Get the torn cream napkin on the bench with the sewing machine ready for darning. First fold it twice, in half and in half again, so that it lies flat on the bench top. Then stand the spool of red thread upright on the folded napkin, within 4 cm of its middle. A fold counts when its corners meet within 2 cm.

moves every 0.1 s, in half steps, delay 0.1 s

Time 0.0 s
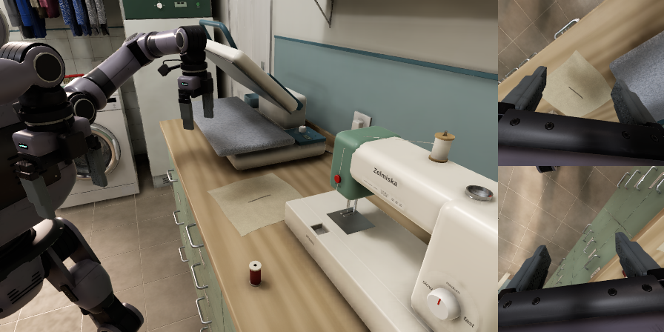C528 R430573358500600500541500591094e396530296 L467574456499600500540500592094e418530506

hold
R500494500 L500494500
R500480500e500482500 L500480500e500482500
R500464500e500464500 L500464500e500464500
R500454500e500454500 L500454500e500454500
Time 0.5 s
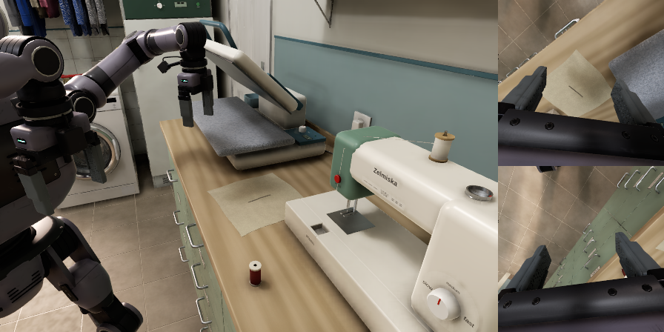C528 R430569358500600500541500591094e396526296 L467569456499600500540500592094e418526506

R500456500e500456500 L500456500e500456500
R500462500e500460500 L500462500e500460500
R500476500e501472499 L500476500e501472501
hold
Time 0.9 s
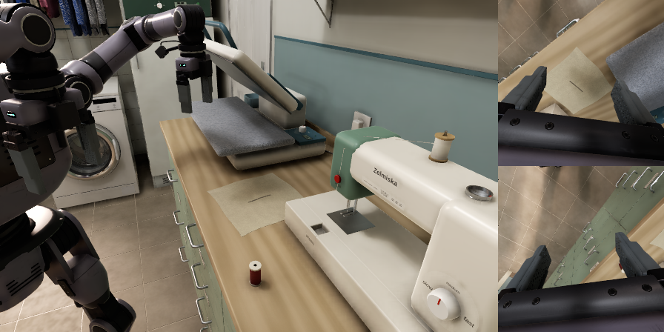C528 R430561358500600500541500591094e396519296 L467562456499600500540500592094e418519506

hold
hold
hold
hold
hold
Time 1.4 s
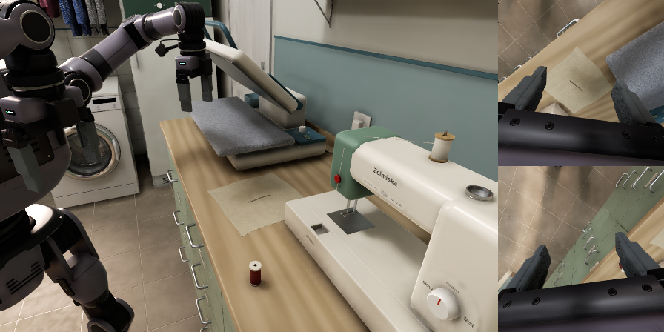C528 R430561358500600500541500591094e396517296 L467562456499600500540500592094e418518506

L503506506500494500500
L507516513497486500500
L513530521496476501500
L515544527494468503500
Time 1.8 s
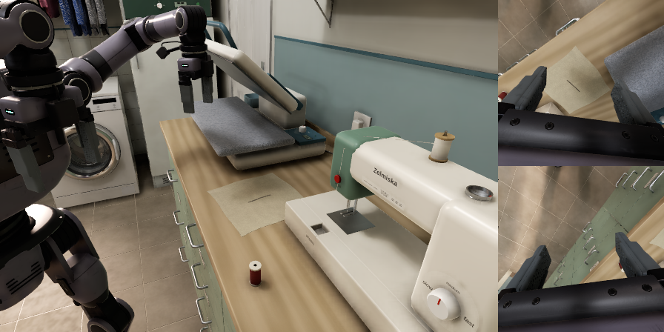C528 R430561358500600500541500591094e396517296 L468564458499600499534501594094e418520507

L518558527494462503500
L520570520493456504500e510578516
L520584509494454506500e520592509
L520594495496454507500e525592500
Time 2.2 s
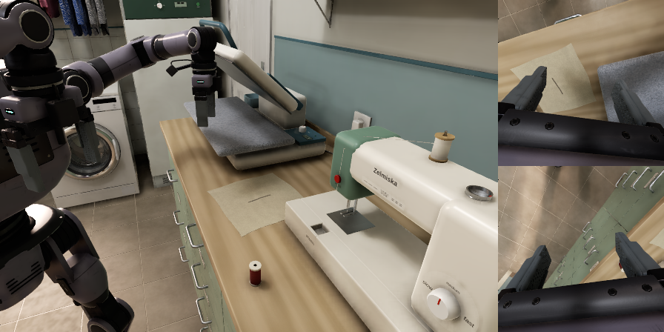C528 R429561358500600500541500591094e396517296 L472577462497600493504507600094e419533511

L519596476497458508500e531590489
L519596456500462508500e541588476
L519590439503466506500e544582465
L519582425506470503500e550576454
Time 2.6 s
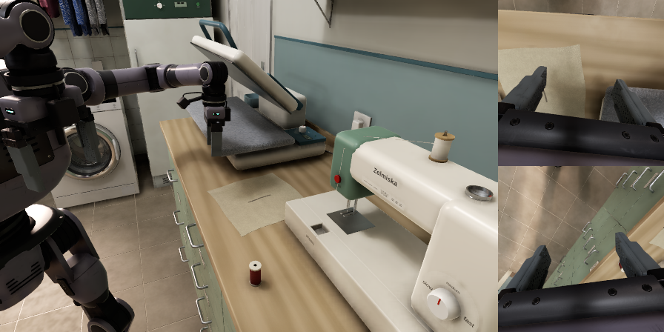C528 R430561358500600500541500591094e396517296 L477598455494599491474507596094e425553509

L513572420507476501500e550560448
L513556417509482497500e550546445
L511540422509486494500e544534448
L508530431507490493500e537524452
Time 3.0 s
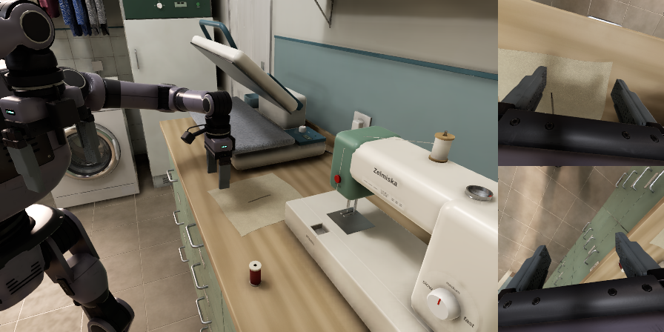C528 R430561358500600500541500591094e396517296 L480612438495600496458501591094e436567497

L506520443504492493500e529516461
L505512459503496494500e520508472
L502506479503498497500
L500502492
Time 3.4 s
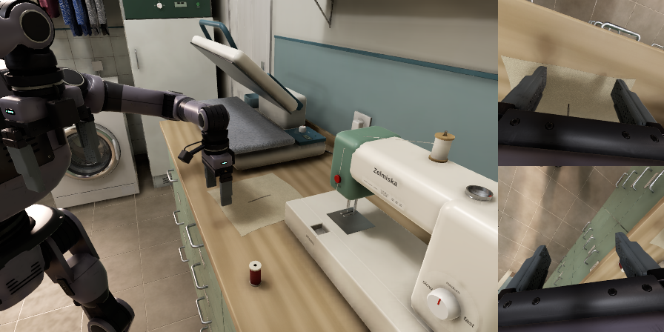C528 R430561358500600500541500591094e396517296 L481616427500600500453500589094e443571488

L501500499
hold
hold
L516506504
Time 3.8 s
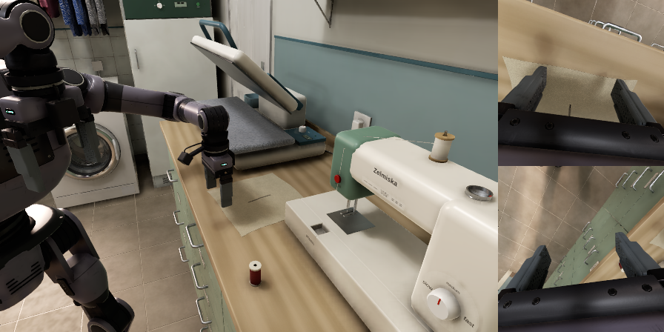C528 R430561358500600500541500591094e396517296 L481616426500600500453500588094e444571487

L534514509499500499500
L547522513
L549526513
L537528509
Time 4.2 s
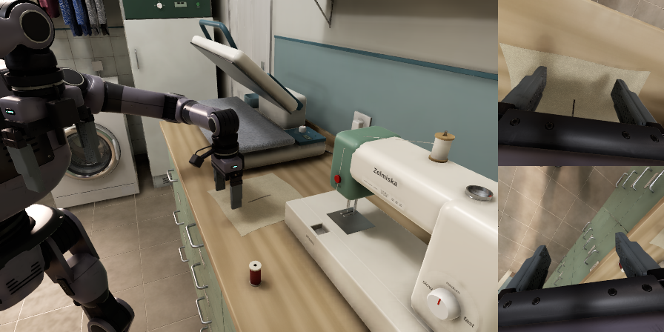C528 R430561358500600500541500591094e396517296 L489619428500600500453500588094e444572486

L518528504
L506520503
hold
hold
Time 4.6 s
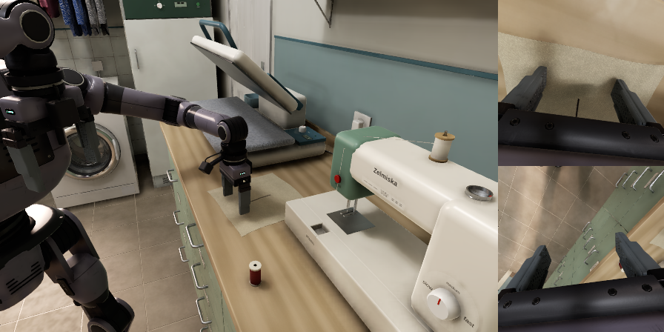C528 R430561358500600500541500591094e396517296 L493624429500600500453500588094e445573484

hold
L500502500
L500506500
L500510500
L500512500
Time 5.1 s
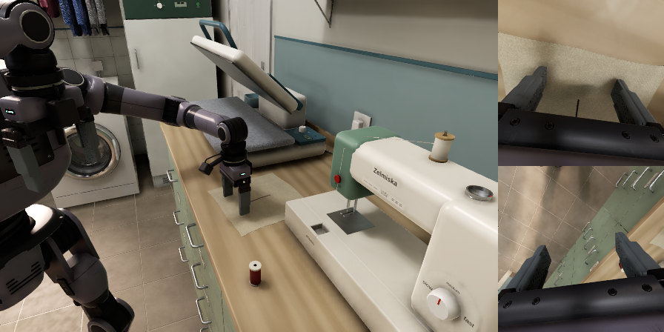C528 R430561358500600500541500591094e396517296 L493625429500600500453500588094e445574484

L500512500
L500510500
L500510500
L500512500
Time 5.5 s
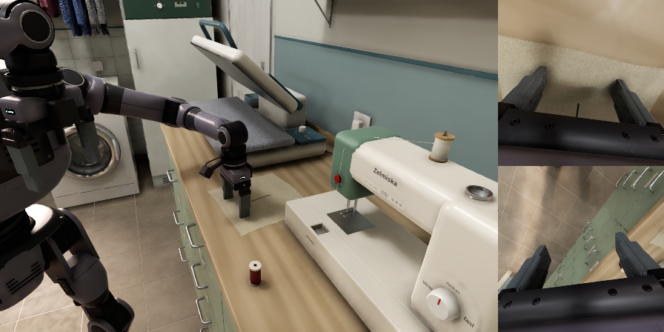C528 R430561358500600500541500591094e396517296 L493627429500600500453500588094e445574484

L500500500
hold
hold
hold
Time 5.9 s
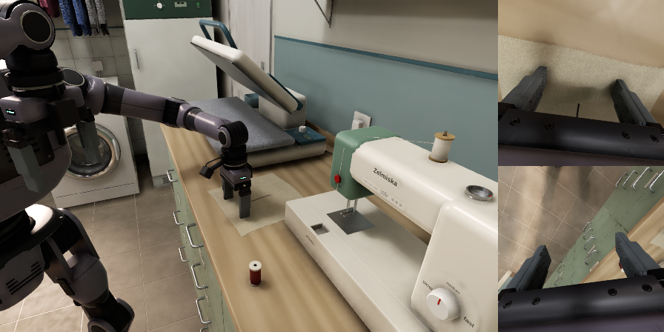C528 R430561358500600500541500591094e396518296 L493627429500600500453500588094e445575484

hold
hold
L500502500
L500506500
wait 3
L500508500
L500510500
L490512498
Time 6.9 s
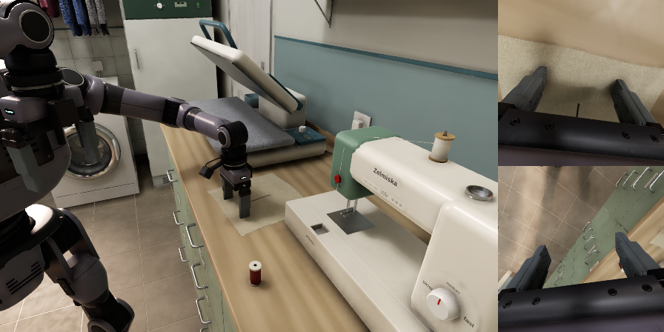C528 R429561358500600500541500591094e396517296 L493627429500600500453500588094e445575484

L475512497497504500500
L459512495499508501500
L449512494499508501500
L445514492499508501500
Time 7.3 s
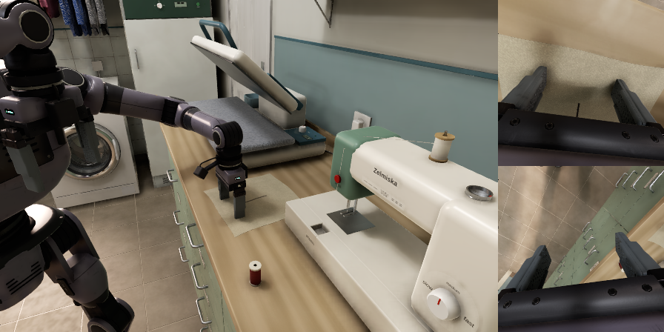C528 R429561358500600500541500591094e396517296 L488627429500600500456500590094e443574485

L444514491499508501500
L442514492499508501500
L442514492499508501500
L445514492499506501500
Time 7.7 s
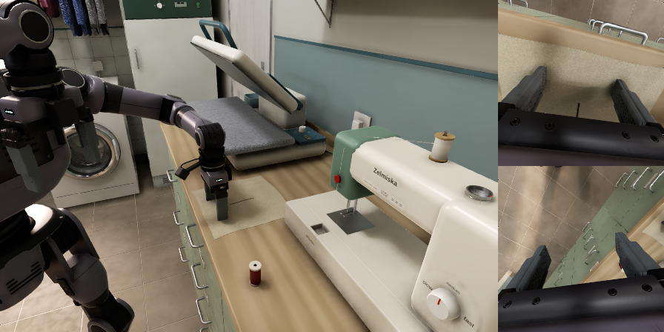C528 R429561358500600500541500591094e396517296 L477627427501600500461500592094e440574490

L449514494499504501500
L460514497
hold
hold
